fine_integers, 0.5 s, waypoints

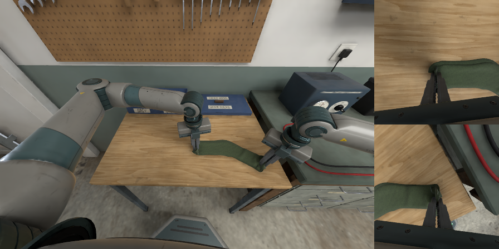R 419 -293 27, 4 6 -100, -57 -82 -7, 5. L 476 5 15, 3 -9 -100, 25 -96 10, 5. Base. Head 6 46. Camera 133 6 529, 68 8 -72, 11 -99 0
41946,-29312,2742,-29367,9153,-290,510,47612,462,1525,30220,3887,201,502,0,0,0,1123,8080

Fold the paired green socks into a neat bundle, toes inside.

45932,-21999,7778,-31242,6816,67,675,47554,701,1411,28624,3048,377,0,-3,0,-2,1121,8081
